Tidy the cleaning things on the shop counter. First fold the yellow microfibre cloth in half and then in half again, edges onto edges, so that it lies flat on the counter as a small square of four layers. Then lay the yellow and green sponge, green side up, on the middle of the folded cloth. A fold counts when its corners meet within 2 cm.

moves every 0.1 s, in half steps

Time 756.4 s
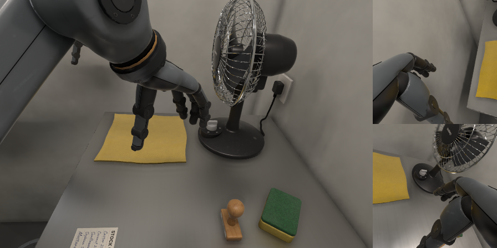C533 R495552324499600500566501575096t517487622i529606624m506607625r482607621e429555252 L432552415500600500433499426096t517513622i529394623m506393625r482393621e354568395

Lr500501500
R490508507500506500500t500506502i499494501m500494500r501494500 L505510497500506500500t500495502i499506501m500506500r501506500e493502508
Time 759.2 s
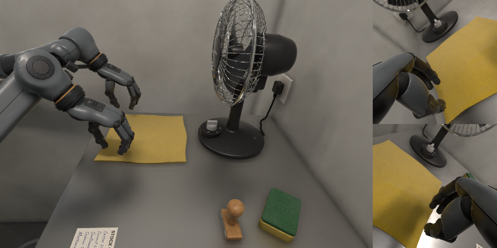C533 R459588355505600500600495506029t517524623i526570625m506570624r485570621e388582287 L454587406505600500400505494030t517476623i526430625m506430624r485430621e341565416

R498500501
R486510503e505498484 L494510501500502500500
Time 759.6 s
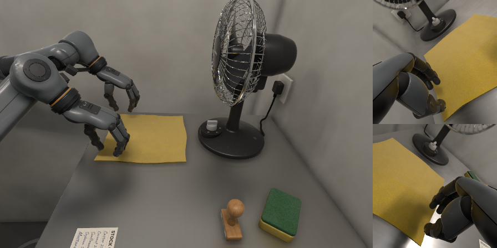C533 R455590356505600500600495505029t517524623i526570625m506570624r485570621e389581283 L452591406505600500400505495030t517476623i526430625m506430624r485430621e340566416

R481530503e519492463 L491528500
R489530501e511494474 L496530500
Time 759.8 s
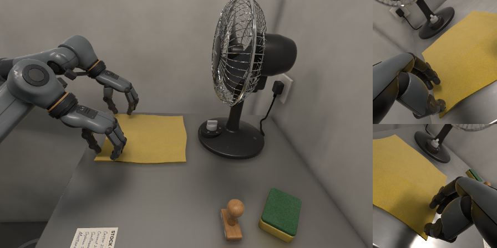C533 R454593356506600500600494505029t517524623i526570625m506570624r485570621e391581279 L451593406505600500400505495030t517476623i526430625m506430624r485430621e338567415

R494526501e499496485 L498526501
R498520501 L498520501
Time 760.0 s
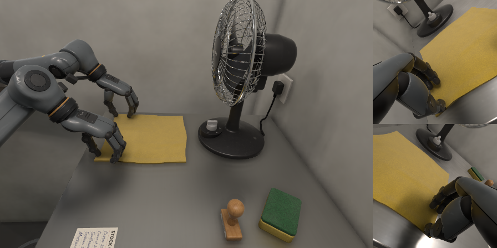C533 R453597356505600500600495505029t517524623i526570625m506570624r485570621e391580277 L451597406505600500400505495030t517476623i526430625m506430624r485430621e337568415

R498514501 L498514501
R498508501 L500508500
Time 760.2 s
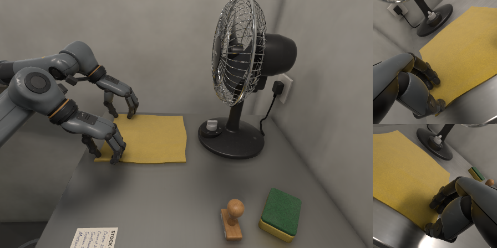C533 R453597356505600500600495505028t516525623i526570625m506570624r485570621e391580277 L451597406506600500400506495029t517476623i526430625m506430624r485430621e337568414

R500508500
Rt501497501
hold
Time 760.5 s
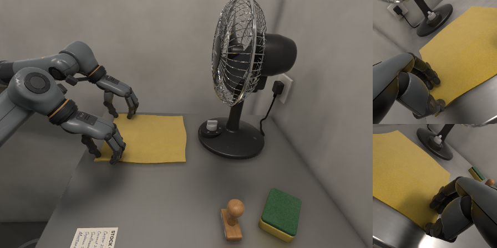C533 R453597356505600500600495505028t516525623i526570625m506570624r485570621e391580277 L451597406505600500400505495029t517476623i526430625m506430624r485430621e337568414

Rt501500501i500497500m500498500r500497500 Lt500499501i500503500m500501501r500502500
Rt500504500i499495500m500496500r500495500 Lt500496501i499505500m500504501r500505500
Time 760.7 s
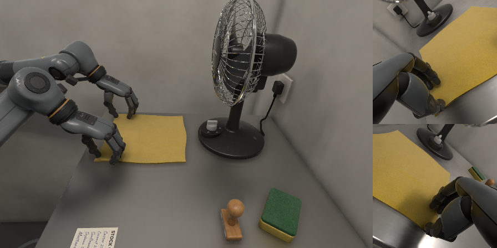C533 R453597356505600500600495505027t517526623i526569625m506569624r485569621e391580277 L451597406505600500400505495029t517476623i526431625m506430624r485430621e337568414

Ri499494500m500496500r500494500 Lt500496500i499505500m500505500r500505500
Rt500504500i499494500m500495500r500494500 Lt500494500i499506500m500506500r500505500
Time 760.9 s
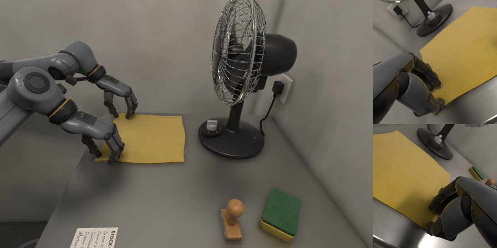C533 R453597356505600500600495505021t516528623i525564625m506566624r486565621e391580277 L451597406505600500400505495022t516473624i525435625m506434625r486435621e337568414

Ri499494500m500496500r501494500 Lt500494500i499506500m500506500r500505500
Rt501504500i499494499m500495500r501494500 Li499506500m500506500r500505500
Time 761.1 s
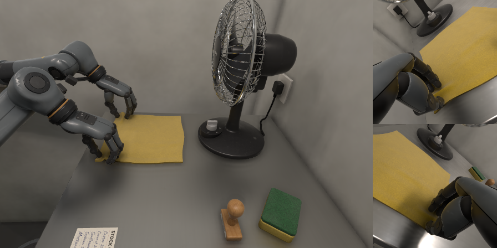C533 R453597356505600500600495505017t516529623i525562625m506564624r486562621e391580277 L451597406505600500400505495017t516471624i525438625m506437625r486437621e337568414

Rt501504500i499494499m500495500r501494500 Lt501494500i499506500m500506500r500505500
Rt500504500i499494500m500495500r501494500 Lt501494500i499506500m500506500r500505500
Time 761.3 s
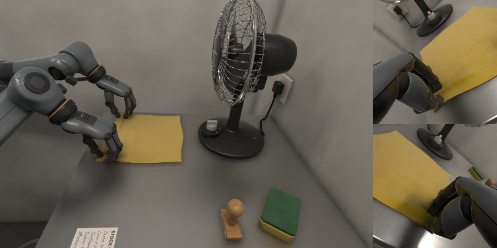C533 R453597356505600500600495505011t517531623i524557624m506560624r487557621e391580277 L451597406505600500400505495009t516467624i524442625m506442625r486441621e337568414

Rt500504500m500495500r501494500 Lt501494500i499507500m500506500r500505500
Rt500505500i500495500m500495500r501494500 Lt500494499i499507499m500506499r500506500
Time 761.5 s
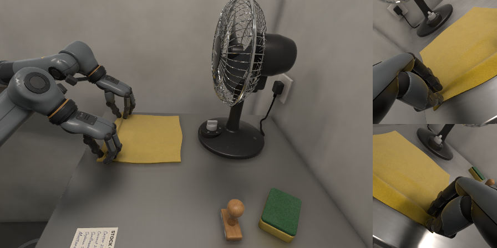C533 R453597356505600500600495505006t516533624i524555625m506557625r487553622e391580277 L451597406506600500400506495003t517465624i524445626m506445625r487444621e337568414

Rt500505500i499494499m500495500r501494499 Lt500493499i499508498m500506499r501506500
Rt500505500i499494499m500495500 Lt500496499m500506499r501506500
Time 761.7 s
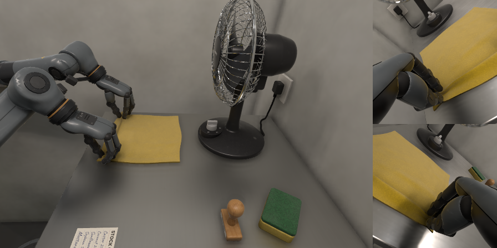C533 R453597356505600500600495505002t516534624i524553625m506554625r487549621e391580277 L451597405506600500400506495001t516464624i524447625m506447625r487448621e337568414

Rt500501500i500494499m500495500 Lt500498499i500503499m500506499r500505500
Rm500494500r500499500 Lt502484494i499510496m500505497
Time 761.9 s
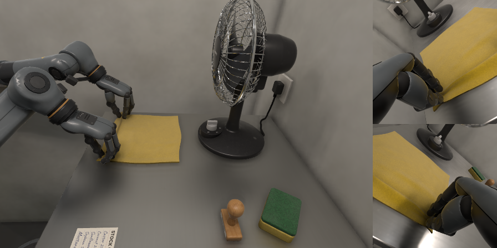C533 R453597356505600500600495505002t516534624i524552625m506553625r487548621e391580277 L451597405506600500400506495001t516465624i524447625m506448626r487451621e337568414

Rt501509497m500497498 Lt504469487i498518492m500508495
Rt503526491i499487495m500493496 Lt507457477i498525487m500512492
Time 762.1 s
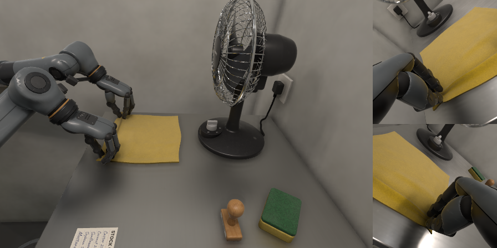C533 R453597356505600500600495505001t516534624i524550625m506551625r487548621e391580277 L451597405506600500400506495000t516463624i524448625m506448625r487452621e337568414

Rt505539482i498479490m500490494 Lm500512493
Rt506543477i498475487m500488493
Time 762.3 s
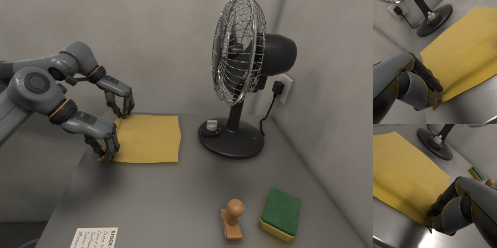C533 R453597356505600500600495505000t516536624i524550625m506551625r487548621e391580277 L451597405506600500400506495000t516462624i524448625m506448625r487452621e337568414

R504506500 L501506502t507460478
R511484499t507542477 L508486503
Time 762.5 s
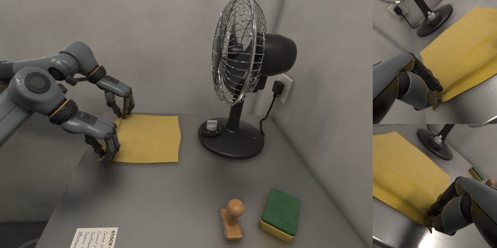C533 R453597356505600500600495505000t516536624i524551625m506551625r487548621e391580277 L451597405506600500400505495000t516462624i524448625m506448625r487452621e337568414

R518460500 L517460502
R530452501 L530450502i498526487m500513493
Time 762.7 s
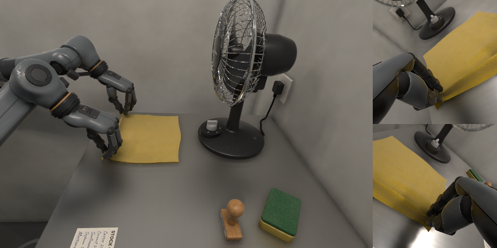C533 R456592356505600500600495505000t516537624i524551625m506551625r487548621e393581279 L454592406505600500400505495000t516462624i524448625m506448625r487452621e340567415

R534456500 L535456502
R523472502 L523472502
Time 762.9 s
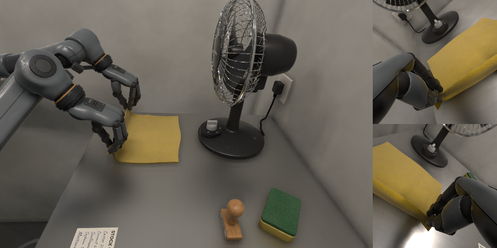C533 R459588356505600500600495505000t516537624i524551625m506551625r487548621e396582283 L457588406505600500400505495000t516462624i524449625m506448625r487452621e344564415

R509490500
hold
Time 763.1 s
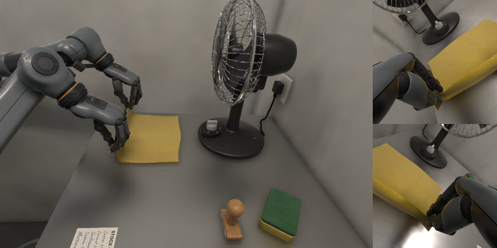C533 R460587356505600500600495505000t516537624i524551625m506551625r487548621e397582284 L458587406505600500400505495000t516462624i524449625m506448625r487452621e345563416

hold
L500500500
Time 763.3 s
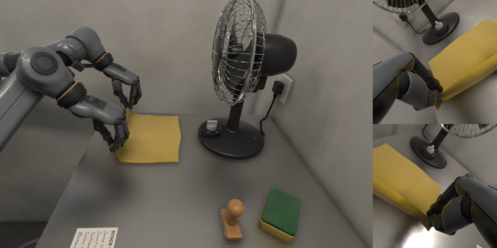C533 R460587356505600500600495505000t516537624i524551625m506551625r487548621e397582284 L458587406505600500400505495000t516462624i524449625m506448625r487452621e345563416

hold
hold
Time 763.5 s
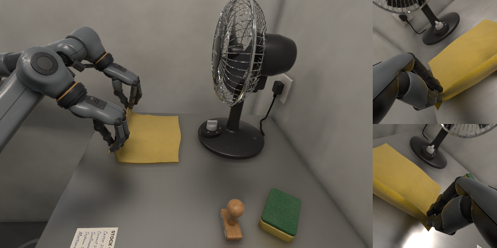C533 R460587356505600500600495505000t516537624i524551625m506551625r487548621e397582284 L458587406505600500400505495000t516462624i524449625m506448625r487452621e345563415

R502502499 L501500502
hold
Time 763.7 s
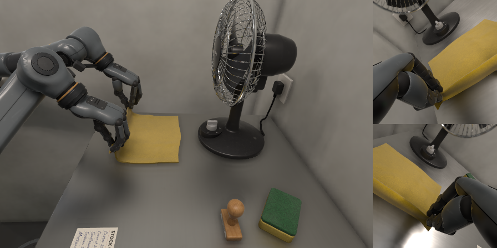C533 R460587356505600500600495505000t516537624i524551625m506551625r487548621e397582284 L458587406505600500400505495000t516462624i524449625m506448625r487452621e345563416

hold
R528476501501500502500 L530476501501502502500e530464523
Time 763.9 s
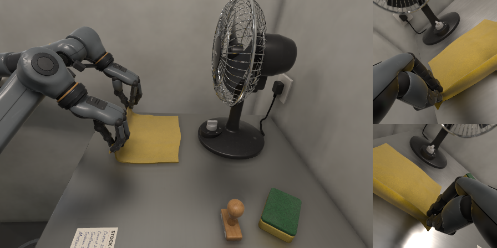C533 R460587356505600500600495505000t516537624i524551625m506551625r487548621e397582284 L458587406505600500400505495000t516462624i524449625m506448625r487452621e345563416

R560458503 L562458502500502504500e561430536
R584480506500500504500 L584480506500500504500e576416526
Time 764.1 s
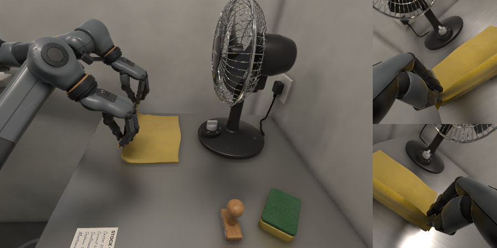C533 R468582357504600501600496505000t516537624i524551625m506551625r487548621e402583289 L467582406503600500400503496000t516462624i524449625m506448625r487452621e352556419

R595514505498500505500 L593514506500498504500e579424500
R582536503 L581534505e569450473
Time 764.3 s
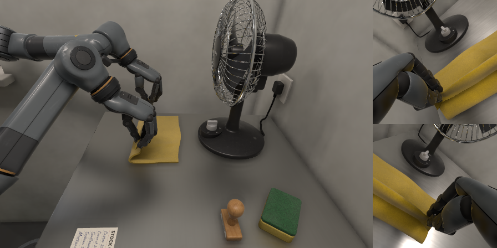C533 R479585357501600500600499505000t516537624i524551625m506551625r487548621e408582293 L477585407501600500400501495000t516462624i524449625m506448625r487452621e361547420

R562544502501500502500 L562544502501500502500
R541542501501500502500 L541542501
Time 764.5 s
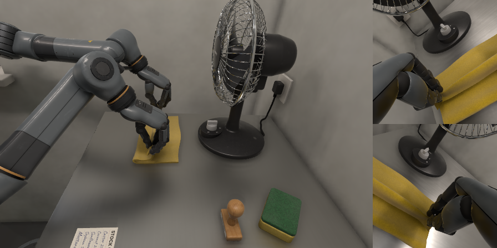C533 R485590357500600500600500505000t516537624i524551625m506551625r487548621e410582293 L483590407500600500400500495000t516462624i524449625m506448625r487452621e368544415

R528536501 L529534503500500500500
R516520501 L515520503
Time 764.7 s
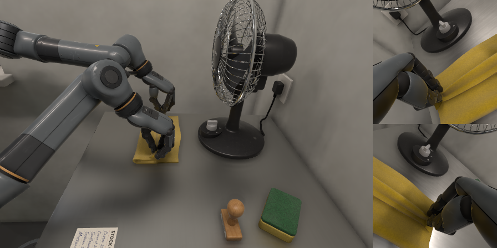C533 R488593358500600500600500505000t516537624i524551625m506551625r487548621e411582293 L486593408500600500400500495000t516462624i524449625m506448625r487452621e371542411

R505508502
hold
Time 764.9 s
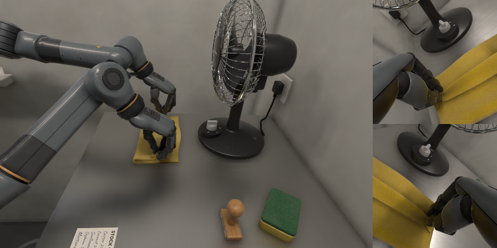C533 R488593358500600500600500505000t516537624i524551625m506551625r487548621e411582293 L486593408500600500400500495000t516462624i524449625m506448625r487452621e372542411

R497500499
hold
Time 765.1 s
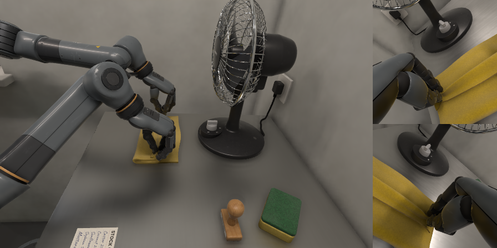C533 R488593358500600500600500505000t516537624i524551625m506551625r487548621e411582293 L486593408500600500400500495000t516462624i524449625m506448625r487452621e372542411

hold
hold
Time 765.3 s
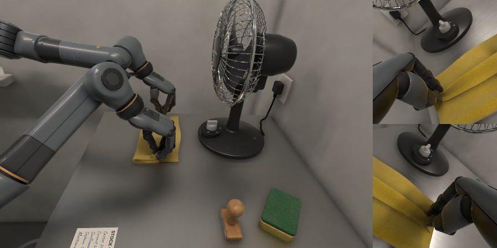C533 R488593358500600500600500505000t516537624i524551625m506551625r487548621e411582293 L486593408500600500400500495000t516462624i524449625m506448625r487452621e372542411

Rt506541478
R500500500t504531485i499484492m500494496r500505501 L500500500t505469485i499517492m500507495r500496500
Rt502507496i500502498m500509499r499515501 L503500501t502493496i500498499m500494499r499485501
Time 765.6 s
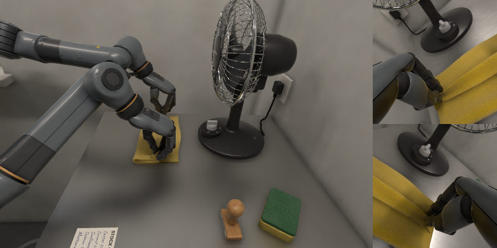C533 R488593358500600500600500505000t516537624i524551625m506551625r487548621e411582293 L486593408500600500400500495000t516462624i524449625m506448625r487452621e372542411

Rt501487500i502518500m500520501r498525502 Lt501512500i501484501m500487500r498482501
Rt500482500i502519499m500518500r498518500 Lt501516500i502482500m500485500r498483499
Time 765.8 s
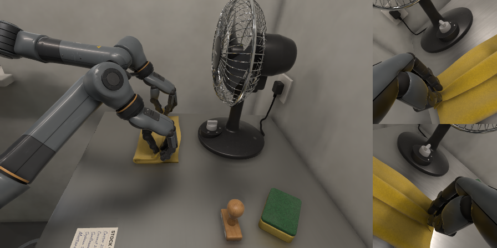C533 R488593358500600500600500505005t517537622i524558625m506561624r486563622e411582293 L486593408500600500400500495004t516462622i524443625m506441624r486439622e372542410

Rt500481501i502518499m500513500r499509499 Lt501517501i502483499m500487500r499492499
R500498500t500492501i501507500m500504500 Lt500507500i501494499m500494500r500496499
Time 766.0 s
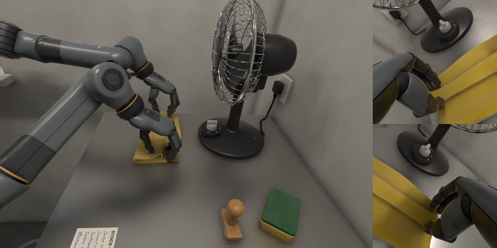C533 R488594358500600500600500505032t517523623i526572624m506571624r485571622e411582293 L486593408500600500400500495028t517475623i526430625m506432624r485431621e372542410

Ri500501500r500501499 Lr500498500
Rt500501500i500498500 Lt500499500
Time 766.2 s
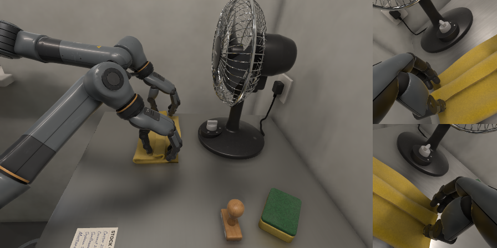C533 R488593358500600500600500505036t517520624i526573625m506572625r485572621e411582293 L486593408500600500400500495031t517477623i526429625m506430624r485430621e372542410

Li500501500
R503500501i500499500 L502500499
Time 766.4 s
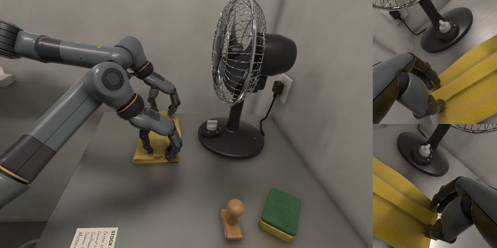C533 R488593358500600500600500505034t517521624i526572624m506572625r485572621e411582293 L486593408500600500400500495031t517477623i526429625m506430624r485430621e372542410

hold
R504500500500498496500 L504500500500500496500
